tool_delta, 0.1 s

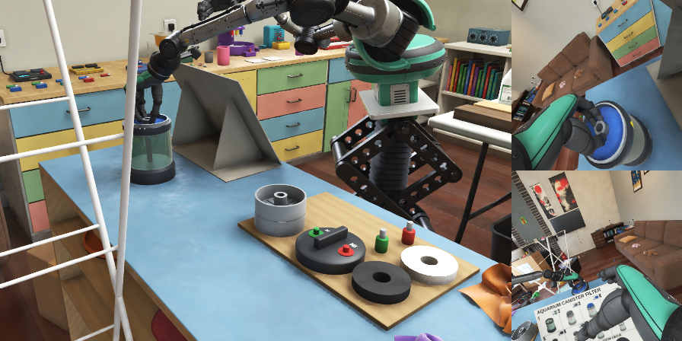R -105 132 1541, 8 51 -86, -98 -12 -16, 96, tips 15 -12 123, 21 106 124, 4 106 125, -13 107 122, -28 104 102. L -279 363 1195, -5 100 -4, 85 2 -53, 19, tips 15 -29 124, 24 -63 126, 6 -62 125, -10 -42 56, -22 -42 51. Base. Camera 526, 0 39 92, 100 -1 0

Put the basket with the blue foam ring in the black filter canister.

R500500500 L503501532500500500485t502481495i498511497m499509496r500499500l500500500 B500500500
